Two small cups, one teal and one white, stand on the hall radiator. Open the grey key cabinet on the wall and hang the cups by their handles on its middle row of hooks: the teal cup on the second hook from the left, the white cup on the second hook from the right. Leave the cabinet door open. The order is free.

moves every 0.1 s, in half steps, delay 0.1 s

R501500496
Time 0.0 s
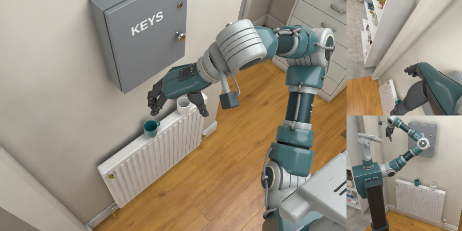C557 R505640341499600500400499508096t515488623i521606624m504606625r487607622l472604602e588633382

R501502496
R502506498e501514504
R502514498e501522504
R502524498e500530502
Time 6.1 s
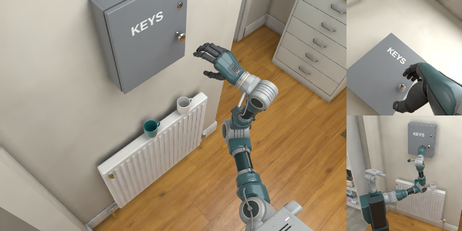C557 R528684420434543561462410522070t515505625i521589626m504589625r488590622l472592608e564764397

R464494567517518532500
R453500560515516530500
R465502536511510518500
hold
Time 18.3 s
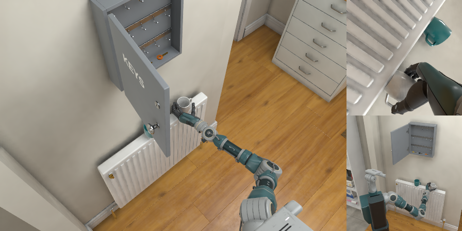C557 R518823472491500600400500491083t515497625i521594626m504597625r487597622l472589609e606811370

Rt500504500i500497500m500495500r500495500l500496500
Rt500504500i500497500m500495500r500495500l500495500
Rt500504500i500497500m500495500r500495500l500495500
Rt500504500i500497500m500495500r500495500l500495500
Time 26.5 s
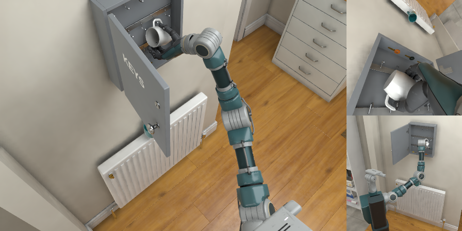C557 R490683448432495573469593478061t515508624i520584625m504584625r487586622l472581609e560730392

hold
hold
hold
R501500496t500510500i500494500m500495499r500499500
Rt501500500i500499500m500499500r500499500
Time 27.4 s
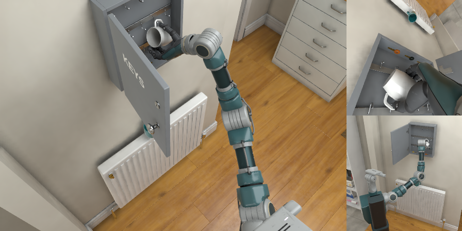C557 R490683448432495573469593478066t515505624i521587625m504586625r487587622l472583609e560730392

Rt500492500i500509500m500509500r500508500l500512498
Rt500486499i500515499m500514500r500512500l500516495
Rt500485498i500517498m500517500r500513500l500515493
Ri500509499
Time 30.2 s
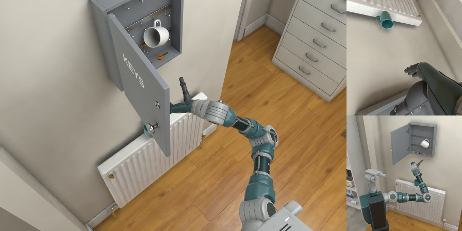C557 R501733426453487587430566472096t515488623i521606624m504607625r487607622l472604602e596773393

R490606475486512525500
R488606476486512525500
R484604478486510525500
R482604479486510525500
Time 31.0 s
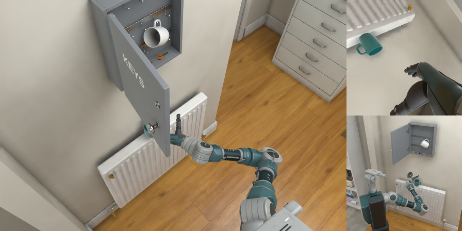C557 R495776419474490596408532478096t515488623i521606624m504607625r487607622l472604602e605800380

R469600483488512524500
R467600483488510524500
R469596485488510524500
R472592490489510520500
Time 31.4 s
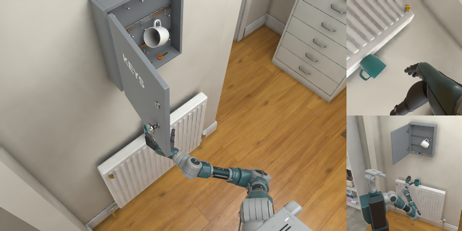C557 R488801415485496599402510485096t515488623i521606624m504607625r487607622l472604602e597821365

R475588498494506513500
R481582507497502509500
R489560508
R496528503
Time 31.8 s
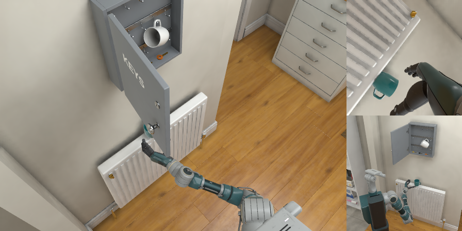C557 R483820416489500599401500489096t515488623i521606624m504607625r487607622l472604602e589834346

hold
R502498500
hold
hold
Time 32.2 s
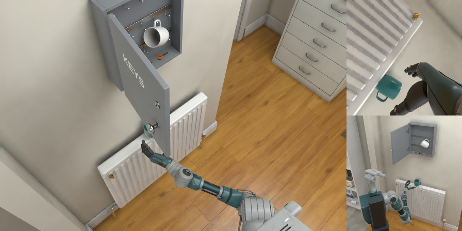C557 R483822416489500599401500489096t515488623i521606624m504607625r487607622l472604602e588836344

hold
R502498500
hold
R500498500
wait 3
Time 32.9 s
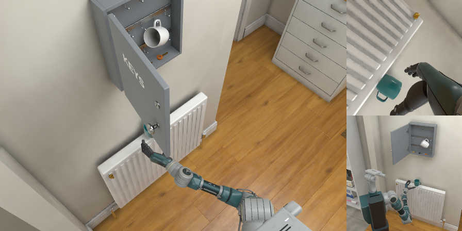C557 R483822416489500599401500489096t515488623i521606624m504607625r487607622l472604602e588836344

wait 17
R487504531t500507501i500495501m500497500r500497500l500498501
R474510563500498500500t500509501i500492501m500495500r500495500l500496502
R473510571500496500500t500508501i500493501m500495500l500498501
R482508562t500506500i500495500m500495500r500497499
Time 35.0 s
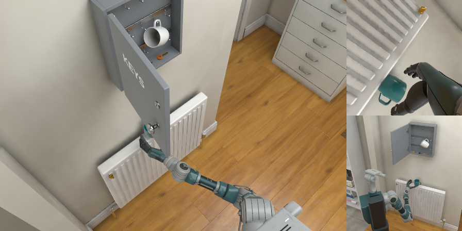C557 R480823423489500599401500489093t515494624i521600625m504604625r487604622l472602604e584834348

R488504553t500506500i500495500m500495500r500496499
R493500544t500506500m500495500r500496500
R498500525t500507500i501496500m500495500r500494500l500503498
R501498508t500507500i501495500m500495500r500494500
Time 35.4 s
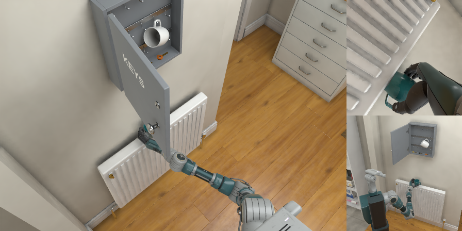C557 R476825435488500599401500488079t515502624i520593625m504597625r487598621l472601604e580832354

Rt500506500m500495500r500495500
Rt500505500i500495500m500495500r500495500l500501500
R502498498t500505500i500501500m500495500r500495500
Rt500499500m500495500r500495500
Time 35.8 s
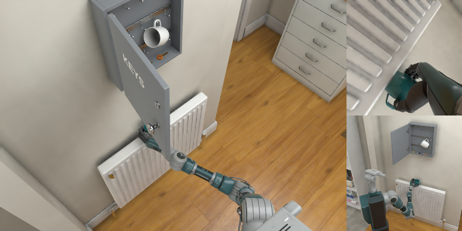C557 R476825437487500599401500487067t515508624i521589625m504591625r487592621l472605602e580831355

Rt500501500i500499500m501500500r500494500
Rt500510500i499494500m500498500r500499500
Rt501520499i499490500m500497500r500499500
Rt501524498i499488500m500494500r500496500l500499501
Rt501521497i500488500
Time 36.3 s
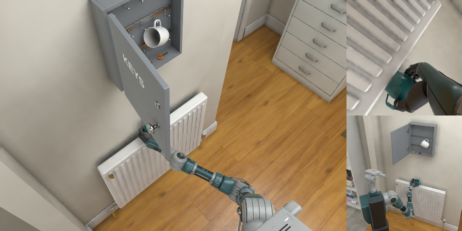C557 R476825437488500599401500488064t515510624i521588625m504589625r487589621l472604602e580831355

Rt501521497i500487500m500493499
Rr501495500
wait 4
R499498496
hold
hold
hold
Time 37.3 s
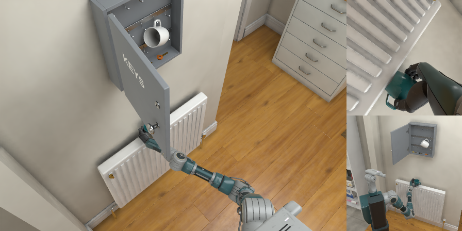C557 R476825436487500599401500487063t515510624i521588625m504588625r487589621l472603603e580831355

R502484498
R504466497
R504442497
R503430495
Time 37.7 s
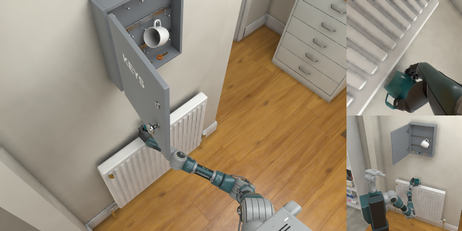C557 R476820436488500599401500488063t517510624i521588625m504588625r488588621l472603603e581830357

R503450495
hold
R502496498
Rt498521498r500496500
R505490495502498498500
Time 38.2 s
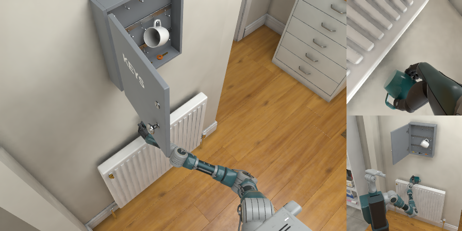C557 R477812436488500599401500488063t517510624i521588625m504588625r488588621l472603603e582825364

R521462480506496489500
R537432464511492480500
R543416452512488476500
R543414450514488473500
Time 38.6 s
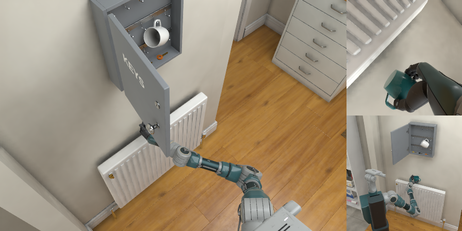C557 R479807433485498599401506485063t516510625i521588625m504588625r487588621l472603603e590818370

R539412455516488473500
R534410462516488471500
R528408471516488471500
R521408478518488471500
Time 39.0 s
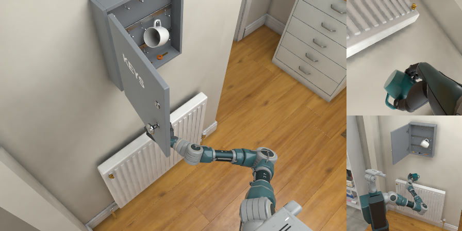C557 R488786423473491596407529477063t516510625i521588625m504588625r487588621l472603603e602798382

R516410485518488471500
R512412488518488471500t498522497i500488500e495454519
R509414492518488471500e484468517
R506416497518488471500e477470518
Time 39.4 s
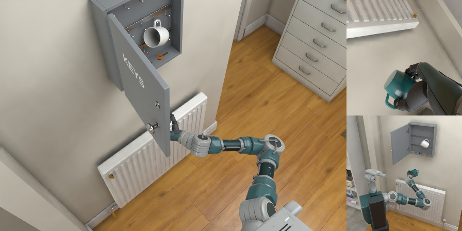C557 R491767419462487591419552473063t516510625i521588625m504588625r487588621l472603603e604784388

R502416500518488471500
R502416502518488471500
R502416502518488471500
R502414502518488471500
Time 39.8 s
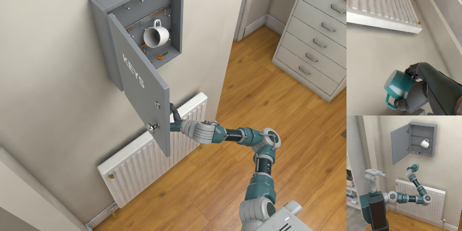C557 R491749419450486585435572474063t515511624i521588625m504589625r487589621l472603603e598776392

R500412500518488471500
R498408500518488471500
R496402501516490471500
R492398503514490473500
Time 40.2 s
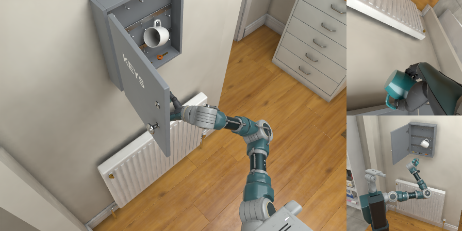C557 R491731419438488578456587478063t515511624i521588625m504589625r487589621l472603603e587766396

R488398502513492480500
R486398502512494484500
R484400503508496489500
R482400501507496491500e447432488
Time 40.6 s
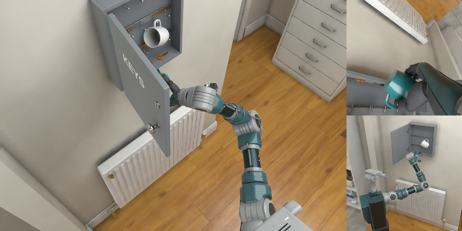C557 R488709420431493572473595483063t515511624i521588625m504589625r487589621l472603603e574750398

R482402501505498493500e446432482
R482410501505500495500e454436479
R490442500504500497500
R500478498
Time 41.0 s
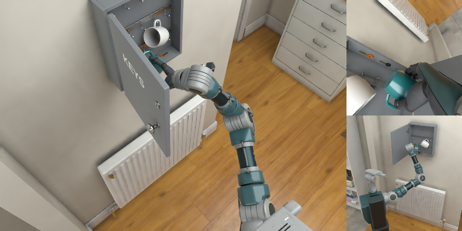C557 R483689420429495570479597486063t515511624i521588625m504589625r487589621l472603603e562734394

hold
hold
hold
hold
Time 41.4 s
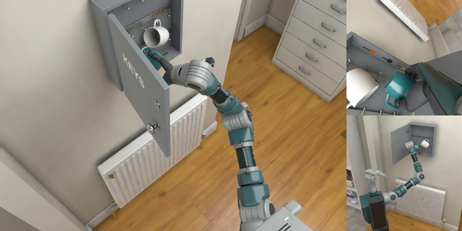C557 R483687421429495570480597486063t515511624i521588625m504589625r487589621l472603603e561731393

hold
hold
R503498495
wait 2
R502498498
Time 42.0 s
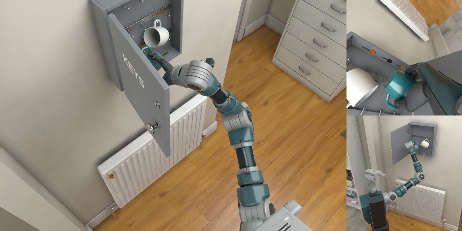C557 R483687420429495570479597486063t515511624i521588625m504589625r487589621l472603603e561732393

R495486505
R483466517
R474458525
R472464529
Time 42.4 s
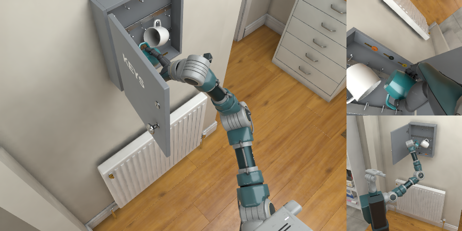C557 R481684422429495570479597486063t515511624i521588625m504589625r487589621l472603603e559729392

R476476528
R480488524
R485500519
R488506514
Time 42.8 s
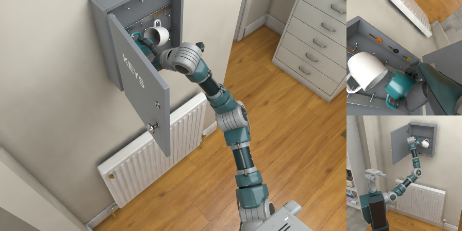C557 R474679429429495570480597486063t515511624i521588625m504589625r487589621l472603603e555723388

R491510510
R495512505
R500510500
hold
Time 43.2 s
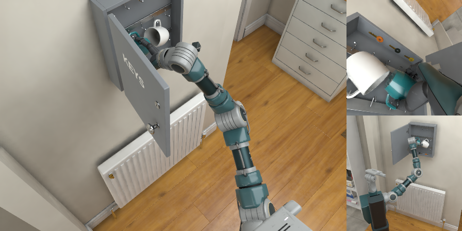C557 R472682432429495570480597486063t515511624i521588625m504589625r487589621l472603603e554724389

hold
hold
R502498498t500511499i500494500m501497500r500498500
Rt501500500i500499500m500499500r500499500
Rt500499500i500501500m500501500r500501500
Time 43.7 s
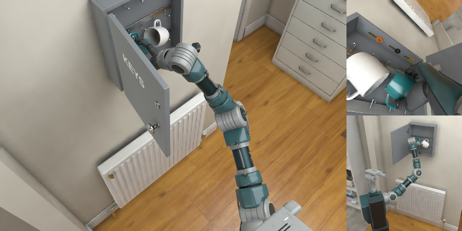C557 R472682432429495570480597486064t515510624i521589625m504589625r487589621l472603603e554724389

Rt499499500i500501500m500502500r500502500
R503498495t499499500i500502500m500502500r500503500
Rt499498500i500502500m500503500r500503500
Rt500489500i500508500m500508500r500508500
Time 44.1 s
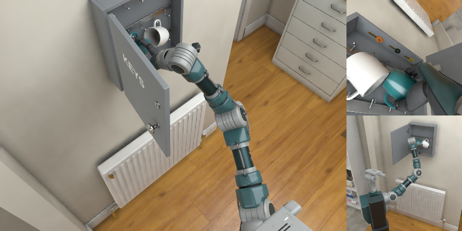C557 R472682432429495570480597486068t515508624i521592625m504591625r487592621l472603603e554724389

Rt500485500i500510500m500511500r500509500l500501499
Ri499507500m500507500
Ri500502500m500502500
Rt500499500i500498500
